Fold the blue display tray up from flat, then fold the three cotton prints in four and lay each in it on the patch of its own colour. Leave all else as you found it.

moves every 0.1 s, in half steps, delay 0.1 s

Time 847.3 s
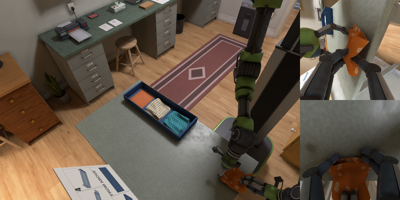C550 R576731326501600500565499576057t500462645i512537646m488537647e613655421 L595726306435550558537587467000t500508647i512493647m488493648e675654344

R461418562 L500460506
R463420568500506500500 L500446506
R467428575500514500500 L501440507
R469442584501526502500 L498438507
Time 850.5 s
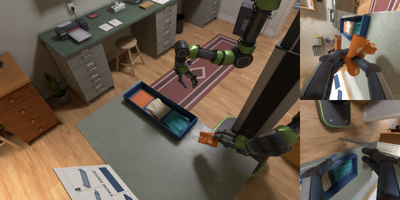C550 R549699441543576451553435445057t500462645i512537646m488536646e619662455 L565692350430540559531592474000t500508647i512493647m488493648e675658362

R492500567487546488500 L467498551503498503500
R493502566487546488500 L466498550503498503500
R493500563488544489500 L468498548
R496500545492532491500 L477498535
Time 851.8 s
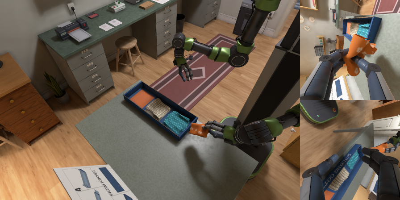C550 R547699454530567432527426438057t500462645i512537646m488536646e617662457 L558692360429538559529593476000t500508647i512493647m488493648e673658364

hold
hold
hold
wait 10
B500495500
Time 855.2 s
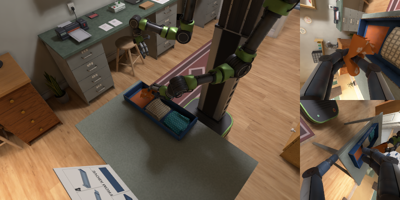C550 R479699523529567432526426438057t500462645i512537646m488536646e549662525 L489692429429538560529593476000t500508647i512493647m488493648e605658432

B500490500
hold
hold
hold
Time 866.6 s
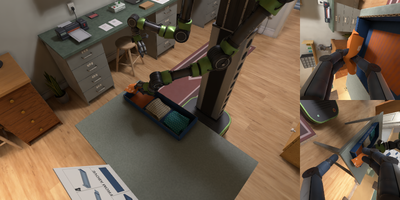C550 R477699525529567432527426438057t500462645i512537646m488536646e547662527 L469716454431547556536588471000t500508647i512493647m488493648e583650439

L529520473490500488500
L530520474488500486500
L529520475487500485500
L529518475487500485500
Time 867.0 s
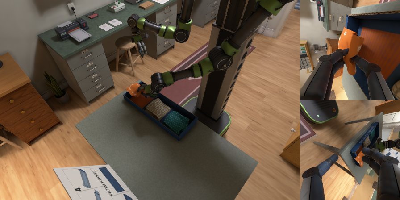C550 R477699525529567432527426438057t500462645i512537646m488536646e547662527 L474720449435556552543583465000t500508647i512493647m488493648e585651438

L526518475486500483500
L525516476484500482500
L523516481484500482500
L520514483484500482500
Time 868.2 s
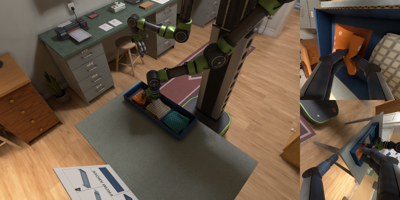C550 R477699525529567432527426438057t500462645i512537646m488536646e547662527 L480728443454581537563559449000t500508647i512493647m488493648e577646439

hold
hold
L500498503496500495500t500490495i500505498m500509496
L498498504491500489500t500501497i500497499m500499498
L495498507488500486500t500512499i500487500m500488499
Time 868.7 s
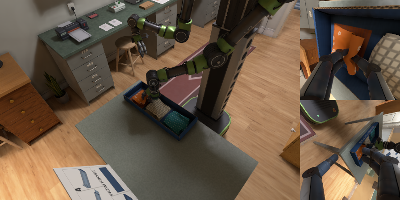C550 R477699525529567432527426438057t500462645i512537646m488536646e547662527 L480728443457583535564556447000t500509646i512492646m488492647e575645439

L497500505487500485500t500516499i500484500m500484499
L497498505488500486500t500515500i500486500m500485499
L498498504488500486500t500507500i500493500m500492500
L500496503
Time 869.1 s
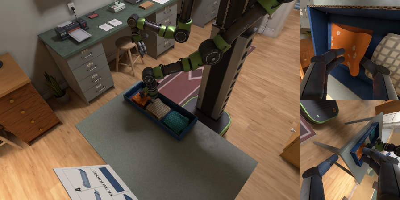C550 R477699525529567432527426438057t500462645i512537646m488536646e547662527 L479729444463588530568548445029t500524646i512478646m488478646e569641441

L501496502495500494500m500499500
hold
hold
L503498500
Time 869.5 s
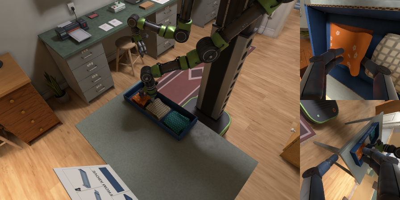C550 R477699525529567432527426438057t500462645i512537646m488536646e547662527 L479729444465589528569545443030t500524646i512477647m488477647e567639442

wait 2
L506496495
L512496490499500498500
L517494486499500496500
L520492486498500494500
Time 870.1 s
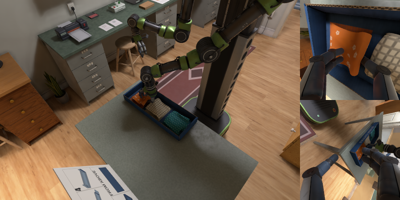C550 R477699525529567432527426438057t500462645i512537646m488536646e547662527 L480728443465590528569544443030t500524646i512477647m488477647e568639441

L517488486496500495500
L515486487496500495500
L515478487
L514470488
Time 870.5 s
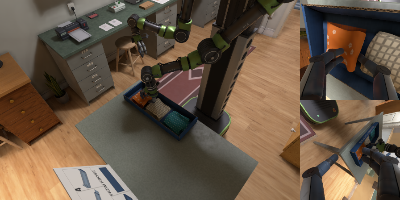C550 R477699525529567432527426438057t500462645i512537646m488536646e547662527 L482727441468591526571541443030t500524646i512477647m488477647e570641441

L514458488501500502500
L517446489503500503500
L518436487505500506500
L521426485506500508500
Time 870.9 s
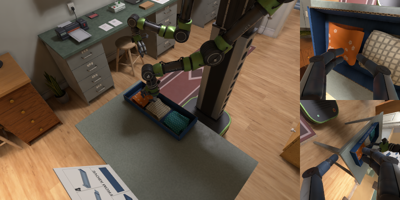C550 R477699525529567432527426438057t500462645i512537646m488536646e547662527 L484720439468591527571542443030t500524646i512477647m488477647e575645440

L527424477508500509500
L535428470508500509500
L529450475
L518472484
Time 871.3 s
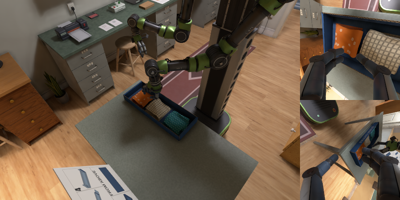C550 R477699525529567432527426438057t500462645i512537646m488536646e547662527 L488709435463588530568547445030t500524646i512477647m488477647e583650438

L508488494
hold
L503498500
hold
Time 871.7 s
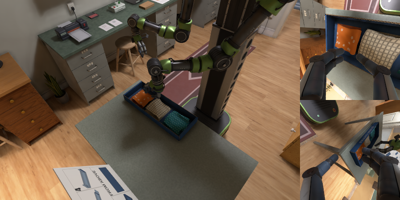C550 R477699525529567432526426438057t500462645i512537646m488536646e547662527 L489706434463587531568548445030t500524646i512477647m488477647e584650438

L517500489
L538502468501496502500
L560506447501492504500
L573506435502490506500
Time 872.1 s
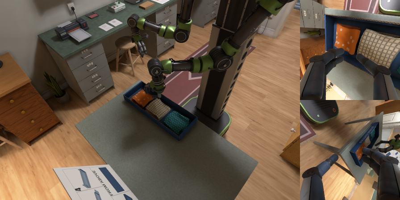C550 R477699525529567432527426438057t500462645i512537646m488536646e547662527 L492707431462587531568549446030t500524646i512477647m488477647e588652437

L579508430502490506500
L579508430504490505500
L579508430503488503500
L579508430503488503500
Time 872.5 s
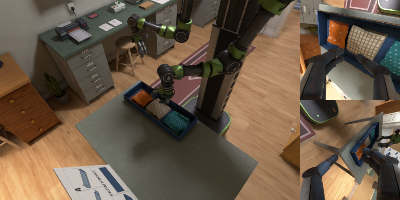C550 R477699525529567432527426438057t500462645i512537646m488536646e547662527 L505708419457585530570552451030t500524646i512477647m488477647e599657435

L579510430501486502500
L578514431500482500500
L578516431499480498500
L578518431497478497500
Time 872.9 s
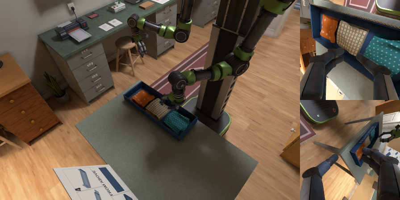C550 R477699525529567432527426438057t500462645i512537646m488536646e547662527 L515710409455585527573553457030t500524646i512477647m488477647e608660435

L579518433497476497500
L576518432496476495500
L566516444497480497500
L543510464
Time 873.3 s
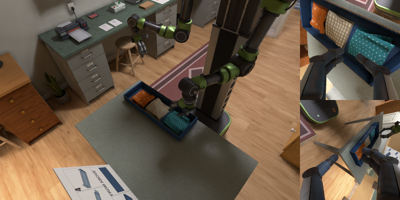C550 R477699525529567432527426438057t500462645i512537646m488536646e547662527 L529713397453586519580551467030t500524646i512477647m488477647e615661436

hold
hold
hold
hold
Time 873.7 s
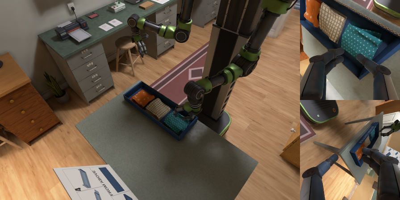C550 R477699525529567432527426438057t500462645i512537646m488536646e547662527 L531714394453586518581550469030t500524646i512477647m488477647e616661436

L501502502495508491500
L498504501489516483500
L494506502485524476500
L494506502482528473500
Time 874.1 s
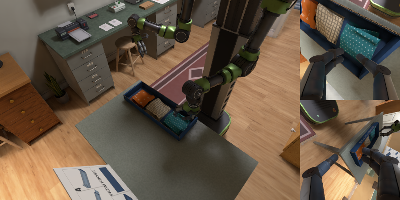C550 R477699525529567432527426438057t500462645i512537646m488536646e547662527 L531715394460590517581543461030t500524646i512477647m488477647e613661435

L495506504482528473500
L495506504482528473500
L497508505482528473500
L495508504481528474500
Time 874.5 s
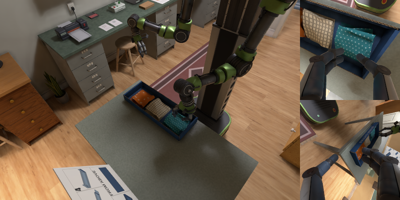C550 R477699525529567432527426438057t500462645i512537646m488536646e547662527 L530716395479597512579524443030t500524646i512477647m488477647e608659434

L495508504481528474500
L495508504481528474500
L495508504482530473500
L495510504482530476500
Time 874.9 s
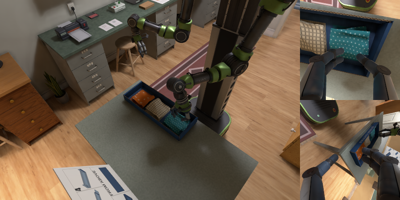C550 R477699525529567432527426438057t500462645i512537646m488536646e547662527 L529718395492600505572509431030t500524646i512477647m488477647e602658434

L497516503487534482500
L501522502492538491500
L503526500497540497500
L503528500500542500500
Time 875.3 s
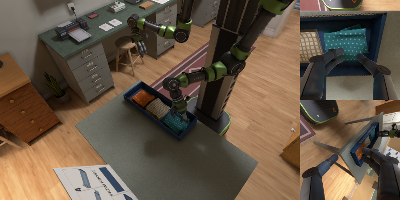C550 R477699525529567432527426438057t500462645i512537646m488536646e547662527 L529721395501600500557500418030t500524646i512477647m488477647e601658435

L503528500500544500500
L503530500498544501500
L503534500498544501500
L503538500498540501500
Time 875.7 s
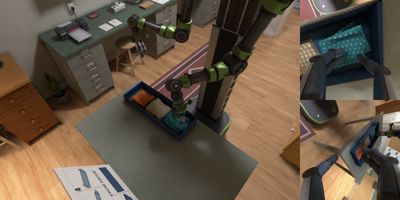C550 R477699525529567432527426438057t500462645i512537646m488536646e547662527 L529726395501600500536499407030t500524646i512477647m488477647e604659437

L503530500500530500500
hold
hold
hold
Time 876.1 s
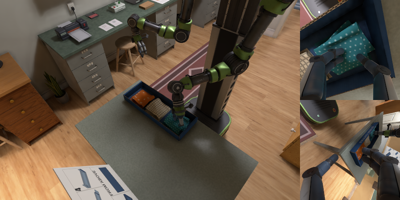C550 R477699525529567432527426438057t500462645i512537646m488536646e547662527 L529730395501600500524499403030t500524646i512477647m488477647e606659437

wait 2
L503500500
hold
L503502500
L503502500
L503502500
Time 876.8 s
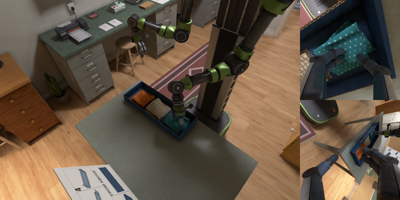C550 R477699525529567432527426438057t500462645i512537646m488536646e547662527 L529730395501600499524499403030t500524646i512477647m488477647e606659437

L503502500
hold
L503502500
hold
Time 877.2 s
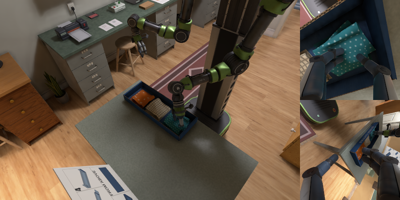C550 R477699525529567432527426438057t500462645i512537646m488536646e547662527 L529731395501600499524499403030t500524646i512477647m488477647e606659437

L503502500
hold
hold
L502500499
hold
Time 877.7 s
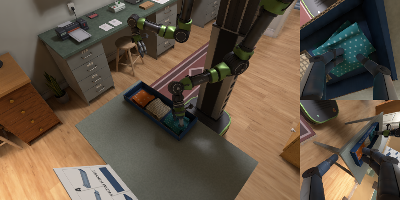C550 R477699525529567432527426438057t500462645i512537646m488536646e547662527 L529731395501600499524499403030t500524646i512477647m488477647e606659437

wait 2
L503500500501500502500
L503502500503500503500
L503502500505500503500
L503502500
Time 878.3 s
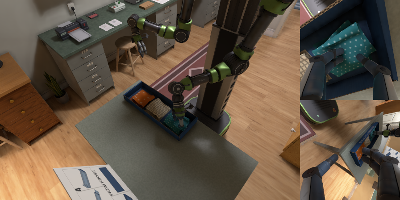C550 R477699525529567432527426438057t500462645i512537646m488536646e547662527 L529731395500600501524501403030t500524646i512477647m488477647e606659437

L503502500
hold
L503504500
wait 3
L501504502
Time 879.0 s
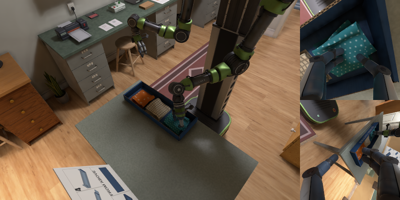C550 R477699525529567432527426438057t500462645i512537646m488536646e547662527 L529732395499600501524502403030t500524646i512477646m488477646e606659437

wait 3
Lt500495500i500505500m500505500
hold
Lt500495500i500505500m500505500
Lt500495500i500505500m500505500
Lt500495500i500505500m500505500
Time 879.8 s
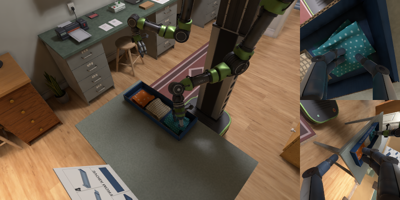C550 R477699525529567432527426438057t500462645i512537646m488536646e547662527 L529732395499600501524502403022t500520646i512482647m488482647e606659437

Lt500495500i500505500m500505500
Lt500495500i500505500m500505500
Lt500495500i500505500m500505500
Lt500495500i500506500m500505500
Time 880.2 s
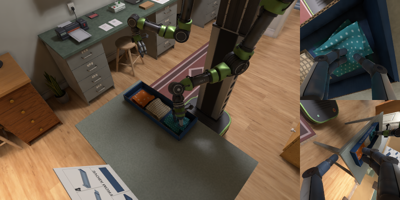C550 R477699525529567432527426438057t500462645i512537646m488536646e547662527 L529732395499600502524502403012t500516646i512486647m488487647e606659437

Lt500494500i500506500m500505500
Lt500494500i500506500m500505500
Lt500499500i500507500m500505500
Li500507499m500506500
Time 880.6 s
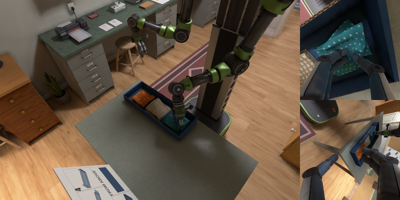C550 R477699525529567432527426438057t500462645i512537646m488536646e547662527 L529731395499600502524502403002t500511646i512491648m488493647e606659437

Li500508499m500506500
L504504499t500497499i500503498m500501499
Lt500493498i500504498m500503498
Lt500490496i500505497m500505497
